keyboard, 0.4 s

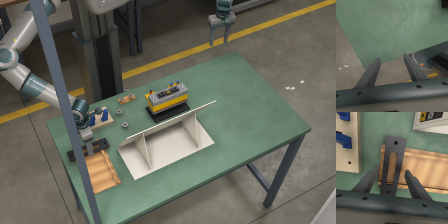R -336 1463 1015, 0 100 0, 45 0 -89, 76. L 288 1318 1581, 0 100 0, -96 0 -29, 68. Base. Camera 1506, 1 77 64, 100 -2 0

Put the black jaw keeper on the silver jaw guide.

R> f12
